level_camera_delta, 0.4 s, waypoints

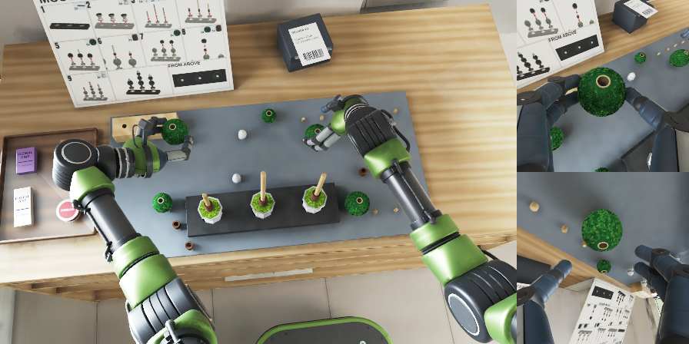R 138 989 462, -46 86 21, -42 0 -91, 78, tips 0 -48 146, 12 47 146, -12 47 146. L -189 911 406, 39 60 70, 88 0 -48, 50, tips 0 34 145, 12 -34 147, -12 -34 146. Camera 1082, -1 94 33, 100 1 0

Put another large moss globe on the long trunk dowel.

R505520498501502500501t500500500i500500500m500500501 L531446437499482501485t500493498i500507499m500507499
